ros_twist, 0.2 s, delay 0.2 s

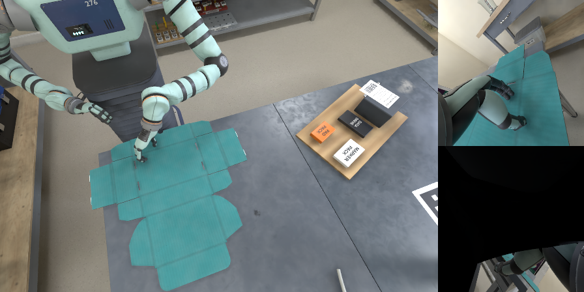R 272 -78 793, 54 55 -64, 45 45 77, 49, tips 13 8 105, 18 70 105, 3 70 105. L 439 42 775, 0 0 -100, -65 76 0, 46, tips 11 -10 104, 17 -68 105, 3 -69 105. Base. Camera 867 176 1483, -46 14 -88, 31 95 -2

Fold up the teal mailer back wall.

right_twist: {linear: {x: 0.021, y: -0.053, z: 0.012}, angular: {x: 0.37, y: 0.28, z: -0.22}}
right_gripper: {position: 0.040}
right_thumb: {thumb_x: -0.001, thumb_y: 0.024, thumb_z: 0.000}
right_index: {index_x: 0.000, index_y: -0.028, index_z: 0.000}
right_middle: {middle_x: 0.000, middle_y: -0.024, middle_z: 0.000}
left_twist: {linear: {x: 0.002, y: 0.001, z: 0.014}, angular: {x: 0.00, y: 0.00, z: 0.00}}
left_gripper: {position: 0.046}
left_thumb: {thumb_x: 0.000, thumb_y: 0.000, thumb_z: 0.000}
left_index: {index_x: 0.000, index_y: 0.000, index_z: 0.000}
left_middle: {middle_x: 0.000, middle_y: 0.000, middle_z: 0.000}
cmd_vel: {linear: {x: 0.000, y: 0.000}, angular: {z: 0.00}}
